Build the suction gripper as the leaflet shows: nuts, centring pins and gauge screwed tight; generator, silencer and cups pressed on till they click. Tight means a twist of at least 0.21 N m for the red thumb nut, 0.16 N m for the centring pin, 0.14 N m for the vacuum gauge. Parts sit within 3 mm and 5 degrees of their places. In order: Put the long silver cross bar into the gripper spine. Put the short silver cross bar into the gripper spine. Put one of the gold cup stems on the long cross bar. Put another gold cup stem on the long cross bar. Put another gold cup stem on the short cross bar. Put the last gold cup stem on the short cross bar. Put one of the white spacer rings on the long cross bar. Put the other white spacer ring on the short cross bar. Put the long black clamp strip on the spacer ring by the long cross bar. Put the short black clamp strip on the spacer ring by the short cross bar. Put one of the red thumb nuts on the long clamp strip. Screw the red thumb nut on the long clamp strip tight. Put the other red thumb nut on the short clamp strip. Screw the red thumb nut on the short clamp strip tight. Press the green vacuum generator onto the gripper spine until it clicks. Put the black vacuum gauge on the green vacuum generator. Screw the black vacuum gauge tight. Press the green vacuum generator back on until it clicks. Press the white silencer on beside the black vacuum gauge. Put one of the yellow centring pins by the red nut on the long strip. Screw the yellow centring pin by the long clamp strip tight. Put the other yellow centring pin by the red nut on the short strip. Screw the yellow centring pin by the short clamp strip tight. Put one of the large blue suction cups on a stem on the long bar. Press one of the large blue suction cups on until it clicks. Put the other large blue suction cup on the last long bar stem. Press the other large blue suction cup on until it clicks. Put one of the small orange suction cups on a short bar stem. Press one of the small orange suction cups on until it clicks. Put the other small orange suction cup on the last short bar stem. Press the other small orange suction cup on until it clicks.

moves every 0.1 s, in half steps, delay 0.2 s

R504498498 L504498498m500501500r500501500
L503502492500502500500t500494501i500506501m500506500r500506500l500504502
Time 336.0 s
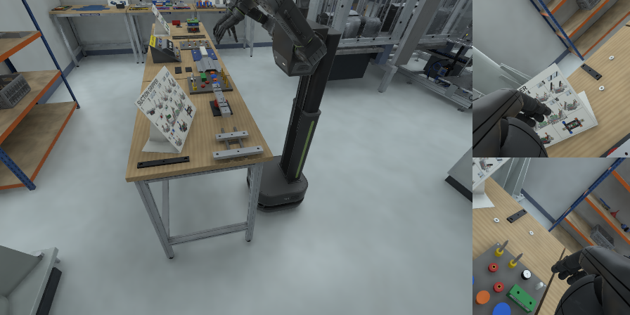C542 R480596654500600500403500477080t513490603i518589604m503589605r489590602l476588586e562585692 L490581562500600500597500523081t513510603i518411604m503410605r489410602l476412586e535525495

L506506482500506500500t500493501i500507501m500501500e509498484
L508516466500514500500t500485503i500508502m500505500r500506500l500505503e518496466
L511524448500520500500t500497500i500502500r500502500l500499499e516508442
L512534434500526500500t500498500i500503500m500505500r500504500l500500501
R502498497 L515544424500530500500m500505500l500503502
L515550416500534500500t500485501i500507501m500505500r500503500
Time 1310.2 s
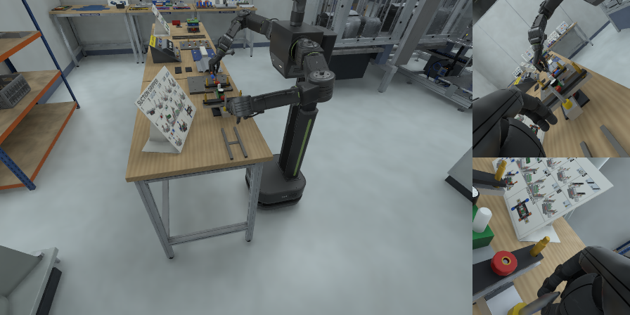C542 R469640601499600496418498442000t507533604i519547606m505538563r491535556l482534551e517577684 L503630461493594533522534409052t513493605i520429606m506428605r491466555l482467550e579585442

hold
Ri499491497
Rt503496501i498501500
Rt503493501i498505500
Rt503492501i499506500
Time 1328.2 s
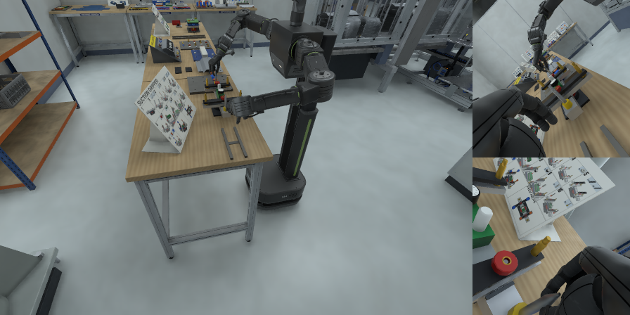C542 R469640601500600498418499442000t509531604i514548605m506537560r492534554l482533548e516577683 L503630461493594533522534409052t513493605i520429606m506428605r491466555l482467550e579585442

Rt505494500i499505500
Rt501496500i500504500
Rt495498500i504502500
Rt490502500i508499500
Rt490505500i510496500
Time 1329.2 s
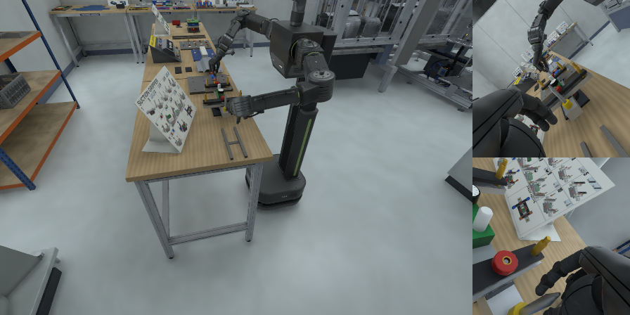C542 R470639601500600498418499442000t504533604i522546605m506537560r492534554l482533548e516576683 L503630461493594533522534409052t513493605i520429606m506428605r491466555l482467550e579585442

hold
Ri497493497
Rt509506498
Ri497493496
Rt509507497i497492496
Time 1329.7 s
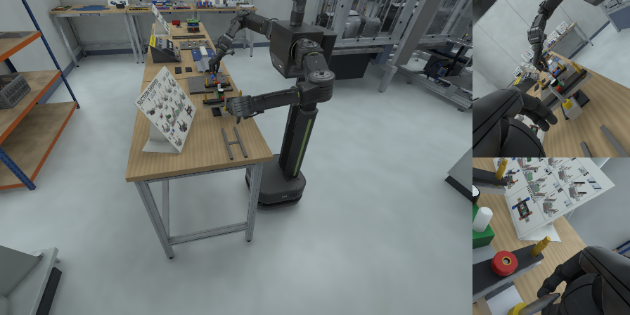C542 R469639601500600498418499442000t506533604i518547606m506537560r492534554l482533548e516576683 L503630461493594533522534409052t513493605i520429606m506428605r491466555l482467550e579585442

hold
Rt509508497i498491497
hold
Rt505497500i498502500
Rt504494500i499505500
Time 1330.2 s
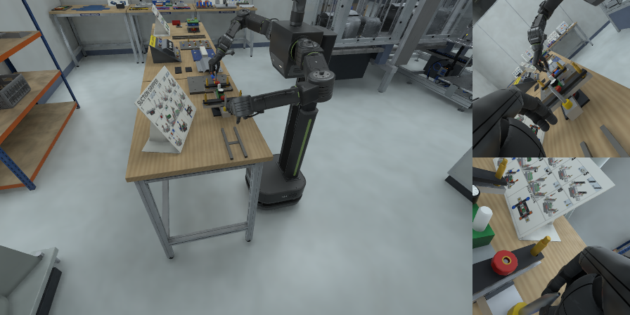C542 R469640601500600498418499442000t509531604i514548605m506537560r492534554l482533548e516577683 L502630461493594533522534409052t513493605i520429606m506428605r491466555l482467550e579585442

Rt503493501i499506500
Rt499496500i503504500
Rt493500500i507500500
Rt490504500i510496500
Rt490505500i508495500
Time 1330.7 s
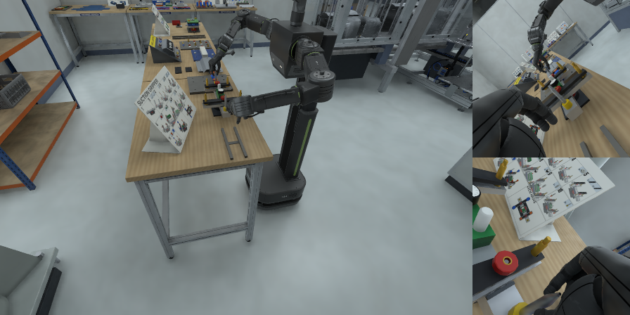C542 R470639601500600498418499442007t511525604i516553605m506537560r492534554l482533548e516576683 L503630461492594533522534409052t513493605i520429606m506428605r491466555l482467550e579585442

Rt497507500i503494499
Rt504509499i498491498
Rt509510498i495489497
Rt509506499i495492498
hold
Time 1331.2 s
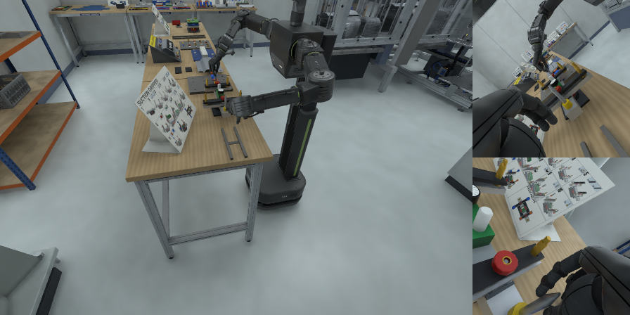C542 R469639601500600498418499442000t505534604i522546605m506537560r492534554l482533548e516576683 L503630461493594533522534409052t513493605i520429606m506428605r491466555l482467550e579585442

Rt508505499i497494497
Ri497493497
Rt509506498
Ri497492497
Rt509507497i497492496
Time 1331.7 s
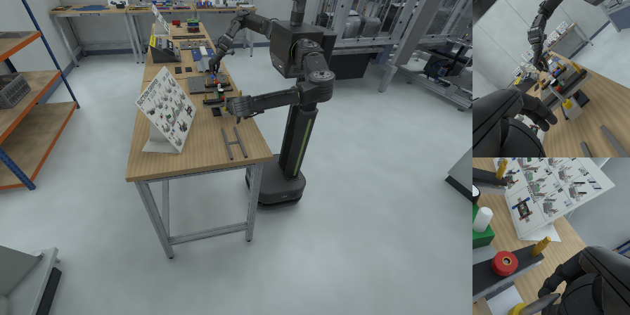C542 R469639601500600498418499442000t506532604i518547605m506537560r492534554l482533548e516576683 L503630461493594533522534409052t513493605i520429606m506428605r491466555l482467550e579585442

Rt509508497
hold
Rt505498500i499501500
Rt504495500i499504500
Rt503493500i499506500
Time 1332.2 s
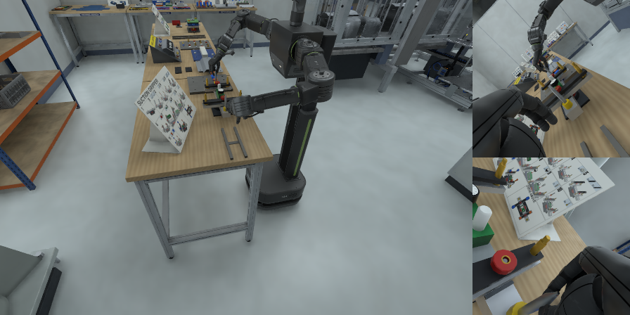C542 R469640601500600498418499442000t510531604i513548605m506537560r492534554l482533548e516577683 L502630462493594533522534409052t513493605i520429606m506428605r491466555l482467550e579585442

Rt500495500i501504500
Rt494498500i505502500
Rt491502500i509498500
Rt490505500i510495500
Rt495507500i506494500
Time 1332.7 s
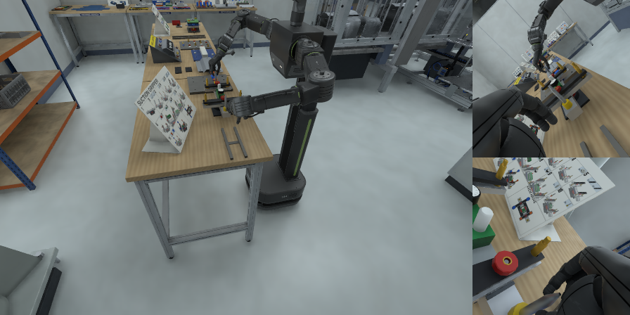C542 R470639601500600498418499442007t508525604i518553605m506537560r492534554l482533548e516576683 L503630461493594533522534409052t513493605i520429606m506428605r491466555l482467550e579585442

Rt501508500i499492499
Rt507510499i495490498
Rt509510499i495490497
Rt508505500i496493498
Rt508505499
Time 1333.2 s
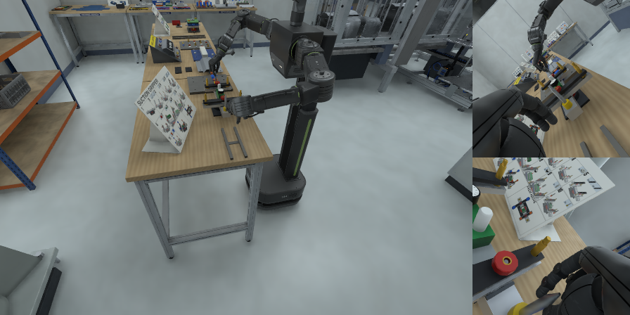C542 R469639601500600498418499442000t505534604i521546605m506537560r492534554l482533548e516576683 L503630461493594533522534409052t513493605i520429606m506428605r491466555l482467550e579585442

Ri497494497
Rt508505498i497493497
hold
Rt508506497i497492496
Rt508507497
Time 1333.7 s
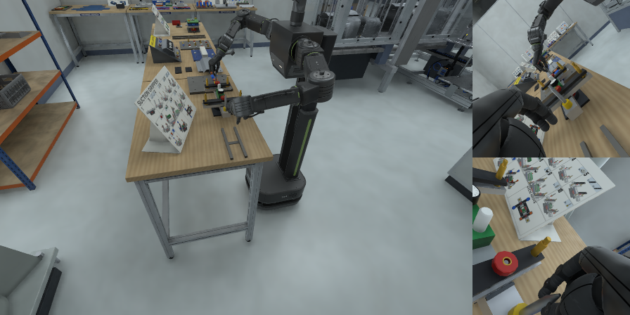C542 R469639600500600498418499442000t507533604i517547605m506537560r492534554l482533548e516576683 L503630461493594533522534409052t513493605i520429606m506428605r491466555l482467550e579585442

Rt508507497
Ri500491497
Rt504496500i498503500
Rt503493500i498506500
Ri499505500
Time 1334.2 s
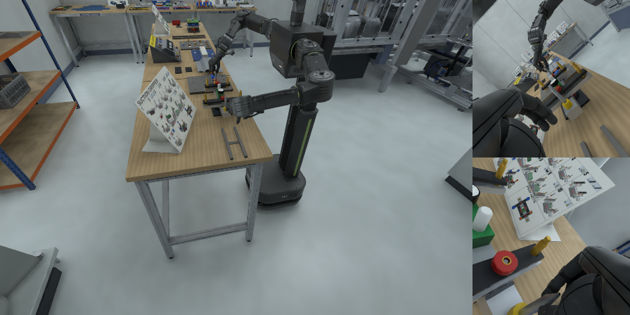C542 R469640601500600498418499442000t511531604i514548605m506537560r492534554l482533548e516577683 L503630461493594533522534409052t513493605i520429606m506428605r491466555l482467550e579585442

Rt497496500i504503500
Rt492500500i508499500
Rt489504500i510496500
R502500501t492506500i507495500
Rt499507500i502493499
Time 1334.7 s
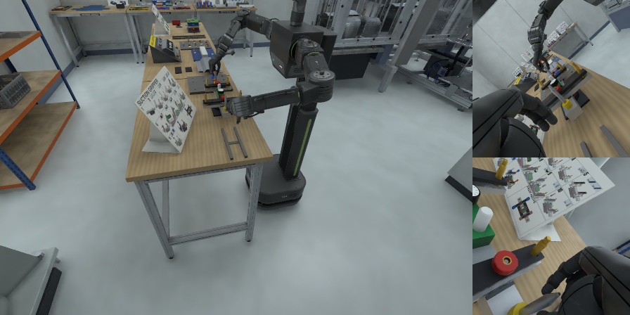C542 R469639601500600498418499442006t506526604i520552605m506537560r492534554l482533548e516576683 L503630461493594533522534409052t513493605i520429606m506428605r491466555l482467550e579585442

Rt505509500i496491498
Rt509510499i495489497
Rt509506500i496493498
Rt508505499
Ri497494497
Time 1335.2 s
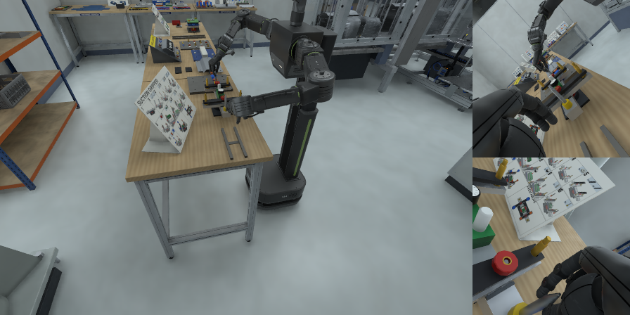C542 R469640601500600498418499442000t506533604i521546605m506537560r492534554l482533548e516576683 L503630461493594533522534409052t513493605i520429606m506428605r491466555l482467550e579585442

Rt508506498i496493497
hold
Rt509507497i497492496
Ri497492496
Rt509508497
Ri499491497
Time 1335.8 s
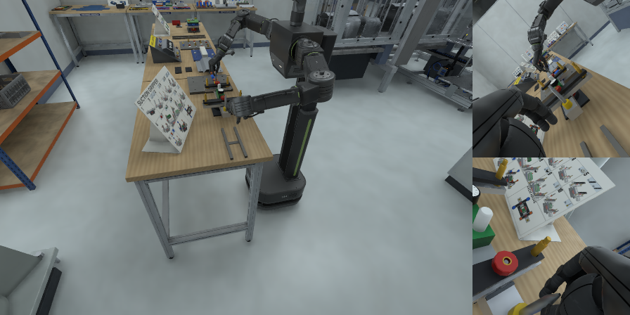C542 R469640600500600498418499442000t507532604i517547605m506537560r492534554l482533548e516577683 L503630461493594533522534409052t513493605i520429606m506428605r491466555l482467550e579585442

Rt505497500i499502500
Rt504494500i499505500
Rt503493500i499506500
Rt500496500i502504500
Rt493499500i506501500
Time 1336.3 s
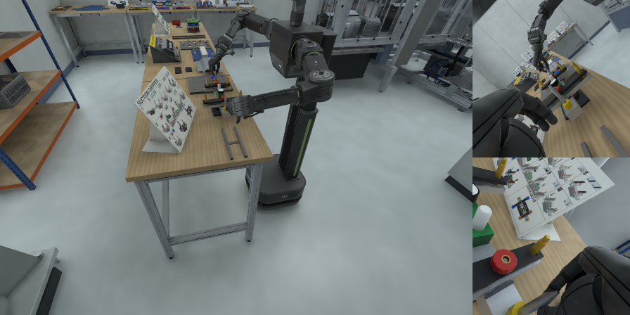C542 R469640601500600498418499442004t512527604i513551605m506537560r492534554l482533548e516577683 L503630461493594533522534409052t513493605i520429606m506428605r491466555l482467550e579585442

Rt490503500i510497500
Rt490505500i509495500
Rt496507500i504494500
Rt503509500i498492499
Rt508510499i495489497
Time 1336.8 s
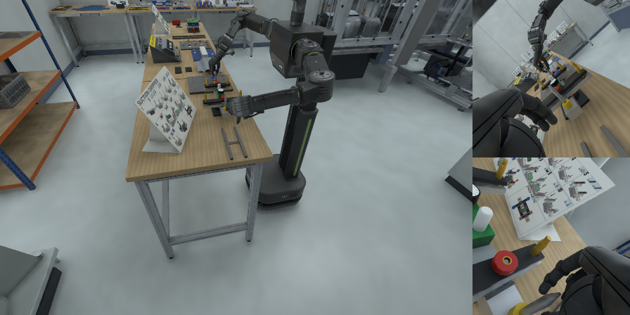C542 R469640601500600498418499442003t503528604i523550605m506537560r492534554l482533548e516577683 L503630461493594533522534409052t513493605i520429606m506428605r491466555l482467550e579585442

Rt510507500
Rt508505499i496493498
Rt508505499
Rt506504498i497494497
Rt507504498i497493497
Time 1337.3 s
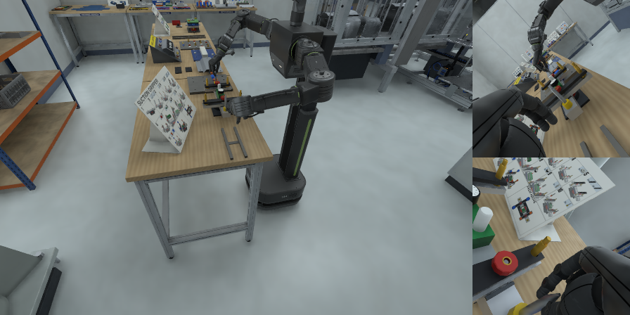C542 R469640600500600498418499442000t508535604i520546605m506537560r492534554l482533548e516577683 L503630461493594533522534409052t513493605i520429606m506428605r491466555l482467550e579585442

Rt507505498
Rt507506498i497493497
Rt507506497
Rt507507497
Rt504497500i498501500
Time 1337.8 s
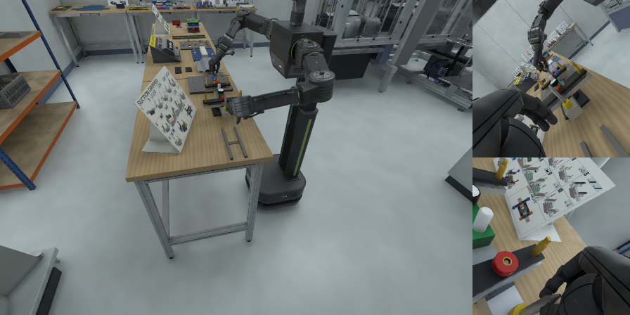C542 R469640600500600498418499442000t509533604i516547605m506537560r492534554l482533548e516577683 L503630461493594533522534409052t513493605i520429606m506428605r491466555l482467550e579585442

Rt503494501i498504500
Rt503493501i499506500
Rt500494500
Rt495497500i504502500
Rt490501500i508498500
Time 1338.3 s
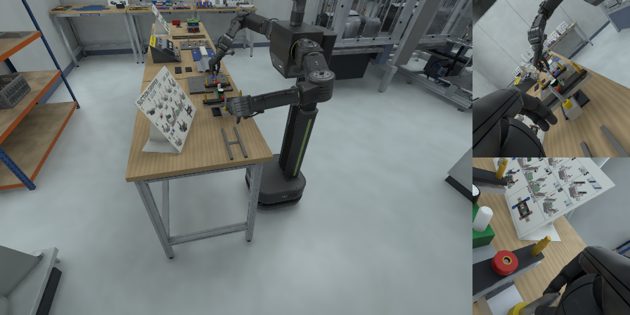C542 R470640601500600498418499442005t513527604i513552605m506537560r492534554l482533548e516577683 L503630461493594533522534409052t513493605i520429606m506428605r491466555l482467550e579585442

Rt489505500i510495500
Rt494506500i507494500
Rt500508500i501493499
Rt506510499i496491498
Rt509510498i495490496
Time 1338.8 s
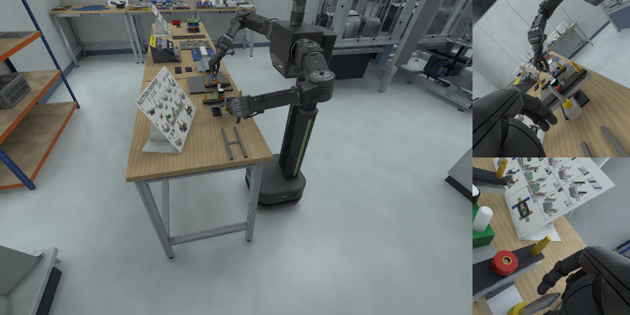C542 R469640601500600498418499442001t502529604i524549605m506537560r492534554l482533548e516577683 L503630461493594533522534409052t513493605i520429606m506428605r491466555l482467550e579585442

Rt509505499i496493498
hold
Ri497493497
Rt508506498i496493497
Rt509506497
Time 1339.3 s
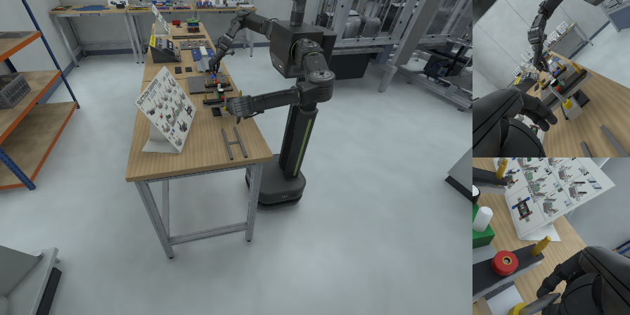C542 R469640601500600498418499442000t506533604i520546606m506537560r492534554l482533548e516577683 L503630461493594533522534409052t513493605i520429606m506428605r491466555l482467550e579585442

Rt509507497
Rt509508497i498492496
hold
Rt508509497
Rt505497500i498502500
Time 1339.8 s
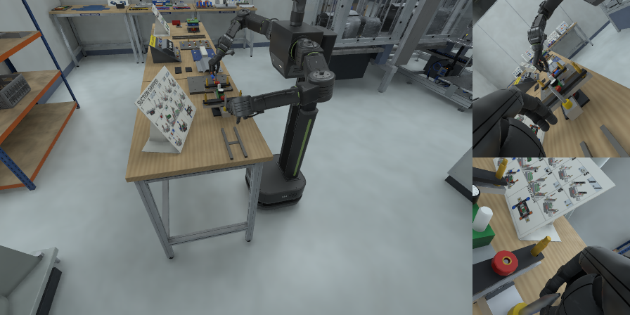C542 R469640601500600498418499442000t508531604i515548605m506537560r492534554l482533548e516577683 L502630461493594533522534409052t513493605i520429606m506428605r491466555l482467550e579585442

Rt505494500i499505500
Rt504494500i499505500
Rt499496500i503503500
Rt493500500i507500500
Rt489503500i509497500
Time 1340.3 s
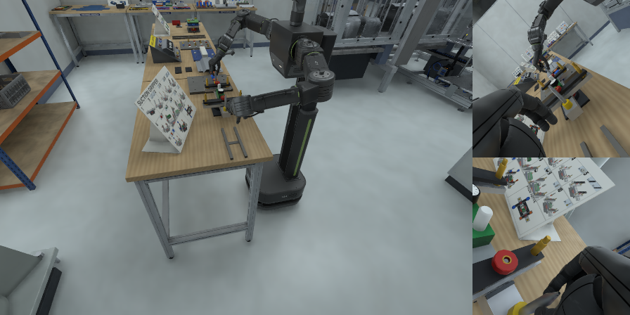C542 R470640601500600498418499442006t513526604i513553605m506537560r492534554l482533548e516577683 L503630461492594533522534409052t513493605i520429606m506428605r491466555l482467550e579585442

Rt490505500i508495500
Rt497507500i503494499
Rt504509499i498491498
Rt509511499i495489497
Rt509506499i495492498
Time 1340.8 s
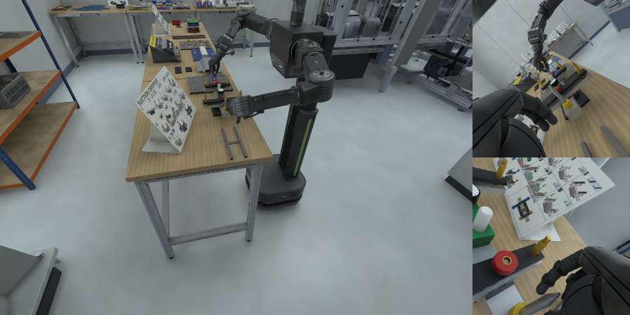C542 R469640601500600498418499442000t503530604i523548605m506537560r492534554l482533548e516577683 L503630461493594533522534409052t513493605i520429606m506428605r491466555l482467550e579585442

hold
Rt508505499
Ri497493497
Rt509506498
Rt509507497i497493496
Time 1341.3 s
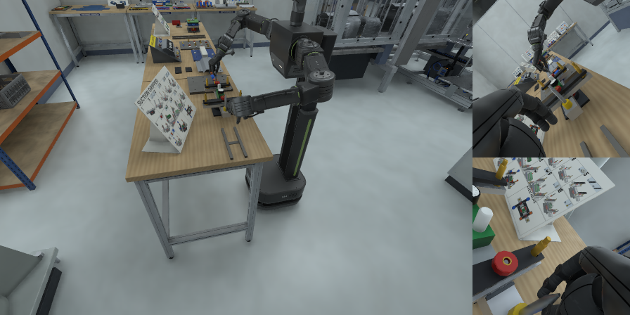C542 R469639600500600498418499442000t506532604i519546605m506537560r492534554l482533548e516576683 L503630461493594533522534409052t513493605i520429606m506428605r491466555l482467550e579585442

Rt509508497i497492496
Rt509508497
Ri499491497
Rt505498500i499501500
Rt504495500i499504500
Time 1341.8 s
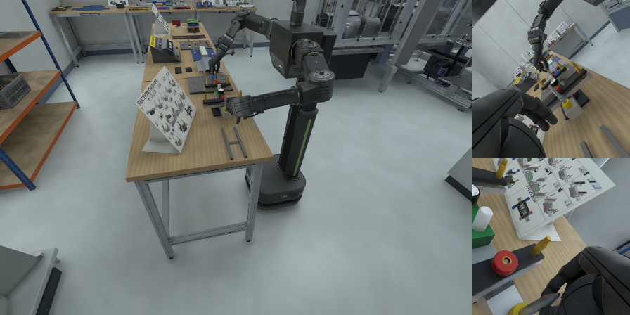C542 R469640601500600498418499442000t509531604i514548605m506537560r492534554l482533548e516577683 L502630461493594533522534409052t513493605i520429606m506428605r491466555l482467550e579585442

Rt503493500i499506500
Rt500496500i501504500
Rt494499500i505501500
Rt490503500i509498500
Rt490505500i510495500
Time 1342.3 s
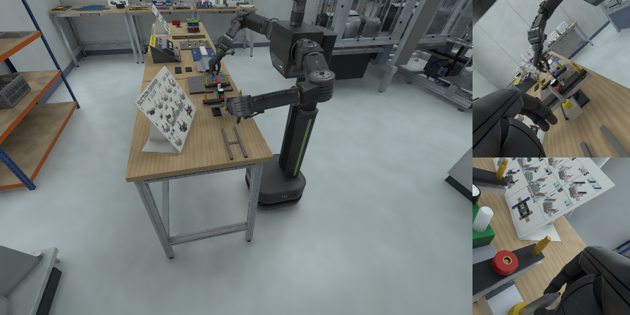C542 R470640601500600498418499442007t512525604i514553605m506537560r492534554l482533548e516577683 L503630461492594533522534409052t513493605i520429606m506428605r491466555l482467550e579585442

R502500501t495506500i506494500
Rt502508500i500492499
Rt507510499i495490497
Rt508510499i494490497
Rt508505499i496494498
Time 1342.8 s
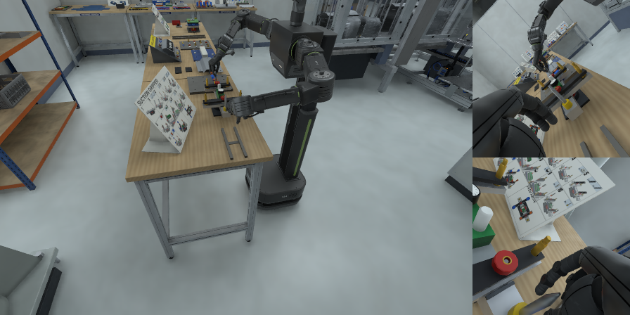C542 R470640601500600498418499442000t504532604i523546605m506537560r492534554l482533548e516577683 L503630461493594533522534409052t513493605i520429606m506428605r491466555l482467550e579585442

Rt508505499
Rt508504498i498494497
Ri497494497
Rt508505498
Rt509506498i497493497
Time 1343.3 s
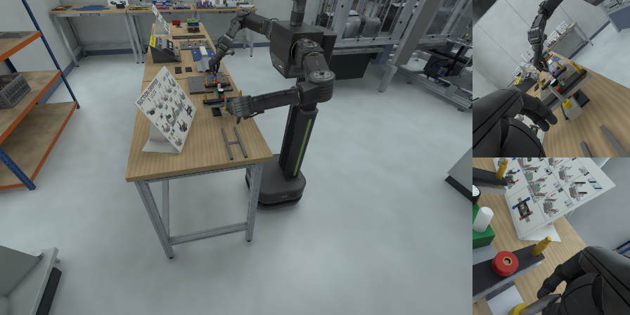C542 R469640600500600498418499442000t507534604i519546605m506537560r492534554l482533548e516577683 L503630461493594533522534409052t513493605i520429606m506428605r491466555l482467550e579585442

Ri497492497
hold
hold
Rt504496500i499503500
Rt503493500i499506500
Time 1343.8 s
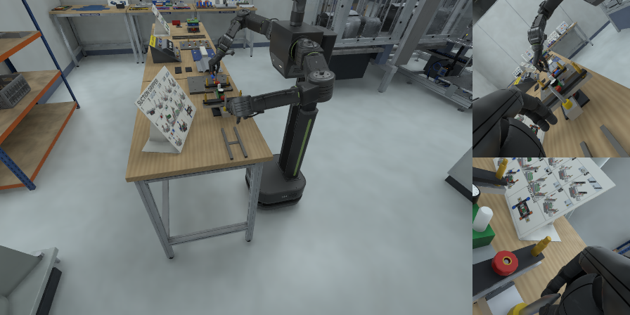C542 R469640601500600498418499442000t510532604i513548605m506537560r492534554l482533548e516577683 L503630461493594533522534409052t513493605i520429606m506428605r491466555l482467550e579585442

Rt502493500i500506500
Rt497496500i503503500
Rt492500500i508499500
Rt490504500i510496500
Rt492506500i507494500
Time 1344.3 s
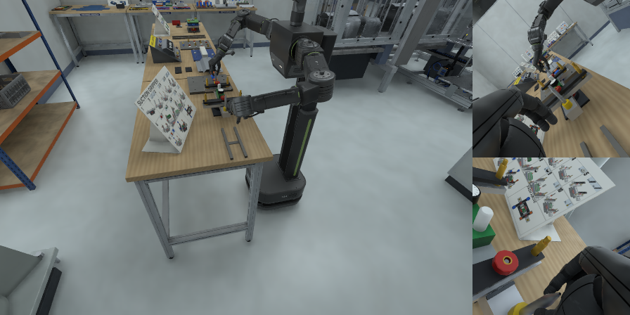C542 R470640601500600498418499442007t511525604i515553605m506537560r492534554l482533548e516577683 L503630461492594533522534409052t513493605i520429606m506428605r491466555l482467550e579585442

Rt498507500i502493499
Rt505509499i497491498
Rt509510499i495490497
Rt509506499i496493498
Ri496494498
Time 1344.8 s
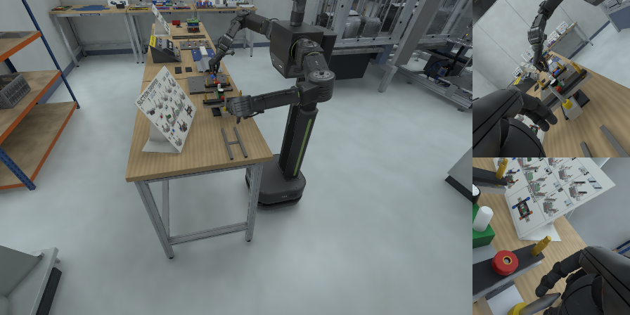C542 R469640601500600498418499442000t505533604i522545605m506537560r492534554l482533548e516577683 L503630461493594533522534409052t513493605i520429606m506428605r491466555l482467550e579585442

hold
Rt509506498i497493497
Ri497493497
Rt509507497
Rt509508497i497492496
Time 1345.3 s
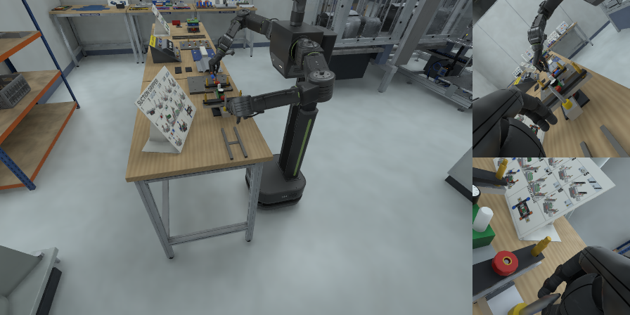C542 R469640600500600498418499442000t506532604i518547605m506537560r492534554l482533548e516577683 L503630461493594533522534409052t513493605i520429606m506428605r491466555l482467550e579585442

Rt509508497
hold
Rt505498500i499502500
Rt505495500i499505500
Rt504494500i499505500
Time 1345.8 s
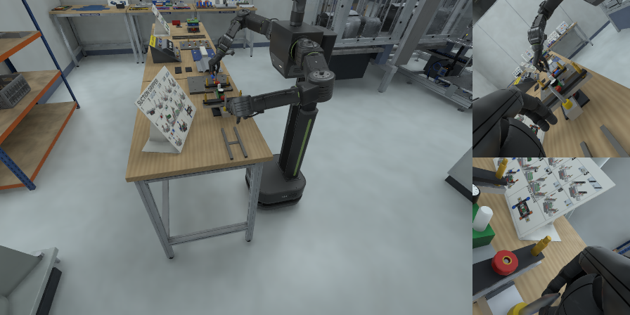C542 R469640601500600498418499442000t509530604i514548605m506537560r492534554l482533548e516577683 L502630461493594533522534409052t513493605i520429606m506428605r491466555l482467550e579585442

Rt500496500i502504500
Rt493499500i506501500
Rt490503500i510497500
Rt490505500i509495500
Rt496507500i504494500
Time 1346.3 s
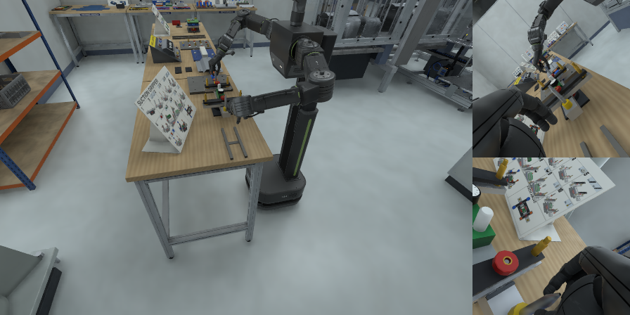C542 R470640600500600498418499442007t509525604i517553605m506537560r492534554l482533548e516577683 L503630461492594533522534409052t513493605i520429606m506428605r491466555l482467550e579585442

Rt503509500i498492499
Rt508511499i495490497
Rt509507499
Rt508505499i496493498
hold
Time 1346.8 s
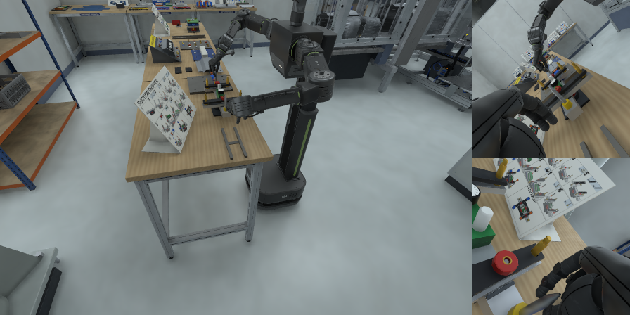C542 R469640601500600498418499442000t505534604i521546605m506537560r492534554l482533548e516577683 L503630461493594533522534409052t513493605i520429606m506428605r491466555l482467550e579585442

Rt508505499
Rt508506498i497493497
hold
Rt509507497
Ri498492496
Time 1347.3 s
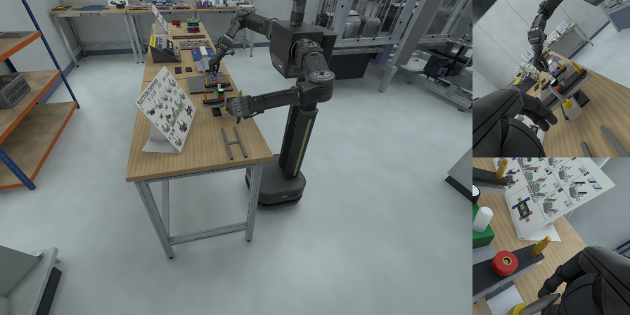C542 R469640600500600498418499442000t506532604i517547606m506537560r492534554l482533548e516577683 L503630461493594533522534409052t513493605i520429606m506428605r491466555l482467550e579585442

hold
Rt503498501i498501500
Rt502496500i500503500
Rt501494500i501505500
Rt500496500i502504500
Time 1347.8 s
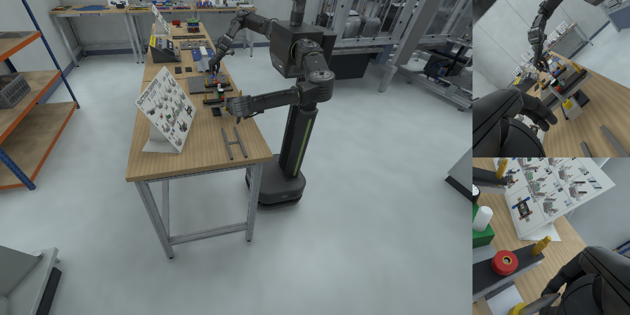C542 R469640601500600498418499442001t508529604i515549606m506537560r492534554l482533548e516577683 L503630461493594533522534409052t513493605i520429606m506428605r491466555l482467550e579585442

Rt497498500i505501500
Rt494502500i506498500
Rt493504500i507496500
Rt496506500i504495499
Rt501507500i500494499
